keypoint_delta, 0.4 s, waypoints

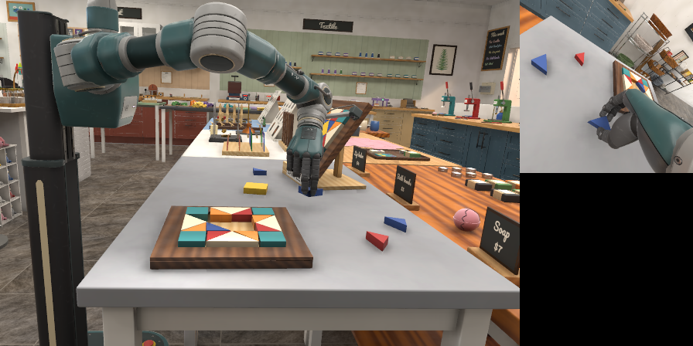R 124 210 813, 0 100 0, -22 0 -97, 18, tips 15 29 124, 24 63 125, 6 61 125, -10 40 61, -21 40 55. Base. Camera 261, 1 22 98, 100 -5 0

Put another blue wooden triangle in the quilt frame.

R444481411487499486514499516t501510498i499495499m501496498r500501496l500500497 B500500500
